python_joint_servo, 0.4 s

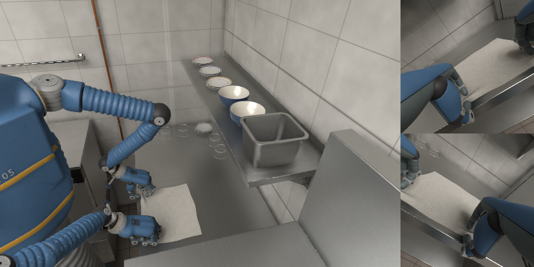R joints 61 -9 58 81 15 51 -92, 426 298 853, 4 4 -100, 71 70 6, 8, tips 29 50 176, 32 97 178, 11 70 120, -18 65 107. L joints 71 40 7 126 -1 90 7, 225 497 852, 3 3 -100, -71 -70 -5, 8, tips 29 -49 176, 32 -98 178, 10 -70 119, -18 -65 107. Torso joints 564. Camera 1019 -175 2003, -42 70 -58, 86 52 0
right.servo_j([1.065, -0.157, 1.019, 1.417, 0.266, 0.882, -1.612])
right.gripper.move(0.008)
right.move_thumb(0.029, 0.050, 0.176)
right.move_index(0.032, 0.097, 0.178)
right.move_middle(0.011, 0.070, 0.120)
right.move_ring(-0.018, 0.065, 0.107)
left.servo_j([1.241, 0.694, 0.118, 2.201, -0.018, 1.578, 0.127])
left.gripper.move(0.008)
left.move_thumb(0.029, -0.049, 0.176)
left.move_index(0.032, -0.098, 0.178)
left.move_middle(0.010, -0.070, 0.119)
left.move_ring(-0.018, -0.065, 0.107)
torso.move(0.564)

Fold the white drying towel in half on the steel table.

right.servo_j([1.061, -0.158, 1.017, 1.412, 0.262, 0.881, -1.611])
right.gripper.move(0.000)
right.move_thumb(0.029, 0.055, 0.176)
right.move_index(0.033, 0.089, 0.178)
right.move_middle(0.011, 0.070, 0.119)
right.move_ring(-0.019, 0.065, 0.107)
left.servo_j([1.237, 0.692, 0.121, 2.196, -0.016, 1.576, 0.126])
left.gripper.move(0.000)
left.move_thumb(0.029, -0.055, 0.176)
left.move_index(0.032, -0.091, 0.179)
